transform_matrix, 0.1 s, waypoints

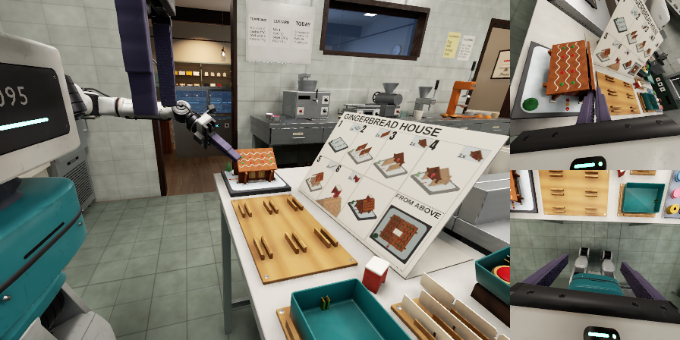R 303 36 1173, 0 0 -100, 0 -100 0, 128. L 442 439 967, 70 -46 -54, 8 -70 71, 5. Camera 382 -320 1193, 15 93 -33, 99 -16 2
right matrix: 1.000 0.000 0.000 0.303 0.000 -1.000 0.000 0.036 0.000 0.000 -1.000 1.173; gripper: 0.128
left matrix: 0.706 0.083 0.703 0.442 0.542 -0.702 -0.462 0.439 0.455 0.707 -0.541 0.967; gripper: 0.005

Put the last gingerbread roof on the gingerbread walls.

right matrix: 1.000 0.001 0.000 0.303 0.001 -1.000 0.000 0.036 0.000 0.000 -1.000 1.173
left matrix: 0.705 0.084 0.704 0.442 0.540 -0.707 -0.457 0.440 0.460 0.702 -0.544 0.965; gripper: 0.003
